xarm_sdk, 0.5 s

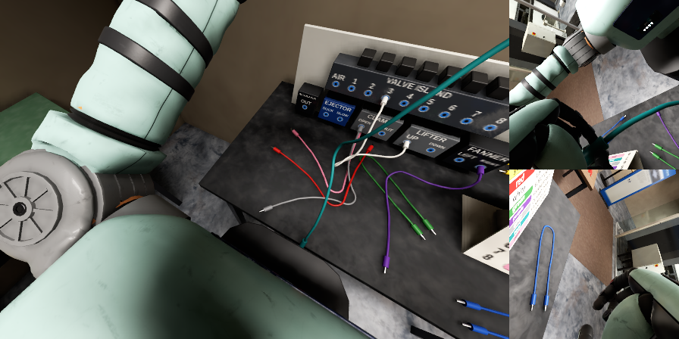R 356 -352 264, -30 17 -94, -50 -87 0, 12, tips 15 22 90, 14 57 92, 5 37 62. L 377 -107 477, 33 -23 -91, 82 55 16, 3, tips 17 -27 90, 16 -47 91, 6 -38 53. Base. Head 30 56. Camera 101 34 535, 40 28 -87, 50 -87 -5
right.set_servo_cartesian([355.6, -351.5, 263.9, 180.0, 20.0, -29.9])
right.set_gripper_position(129)
right.move_thumb(14.7, 22.2, 90.1)
right.move_index(14.2, 57.3, 91.7)
right.move_middle(5.3, 36.6, 62.1)
left.set_servo_cartesian([376.5, -106.6, 477.4, 169.9, 21.7, 120.0])
left.set_gripper_position(28)
left.move_thumb(16.7, -27.1, 90.3)
left.move_index(16.1, -47.1, 91.1)
left.move_middle(5.6, -37.6, 53.0)
base.move(0.0, 0.0, 0.0)
head.move(29.9, 56.0)

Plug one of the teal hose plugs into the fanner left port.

right.set_servo_cartesian([355.9, -351.7, 263.8, 179.9, 20.0, -29.9])
right.set_gripper_position(130)
right.move_thumb(14.4, 21.8, 90.7)
right.move_index(14.3, 57.7, 91.0)
right.move_middle(5.3, 36.7, 62.0)
left.set_servo_cartesian([368.0, -108.2, 510.2, 169.4, 21.5, 123.2])
left.set_gripper_position(0)
left.move_thumb(18.1, -42.5, 82.2)
left.move_index(19.1, -32.6, 80.9)
left.move_middle(5.6, -37.7, 53.0)
